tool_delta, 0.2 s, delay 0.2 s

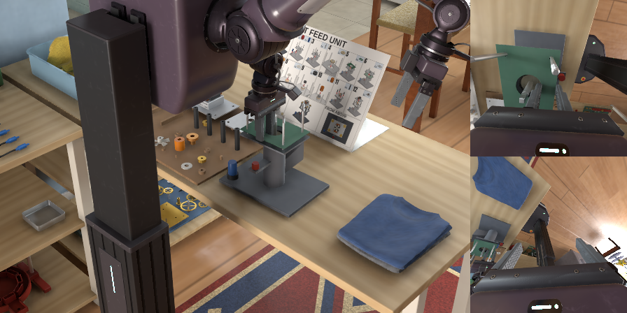R 323 705 1229, -38 92 -14, -2 -16 -99, 110. L 63 964 1572, 0 100 0, -67 0 -75, 28. Base. Camera 1914, -1 55 84, 100 1 0

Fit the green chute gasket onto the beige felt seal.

R500500500500500500500 L500500511500500500490 B500500500
